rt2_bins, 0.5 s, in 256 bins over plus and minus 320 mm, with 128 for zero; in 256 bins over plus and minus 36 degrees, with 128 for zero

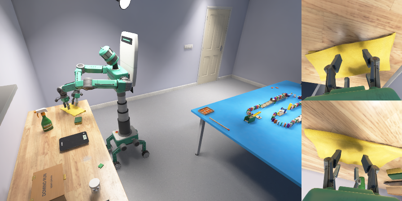R 543 -50 211, 36 18 -91, -45 89 0, 56. L 621 -11 210, 0 0 -100, 45 -90 0, 57. Base. Camera 549 1780 1103, -42 -78 -46, -88 47 0

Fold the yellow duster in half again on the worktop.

0 128 128 116 129 127 127 131 128 128 116 128 128 126 129 128 128 128
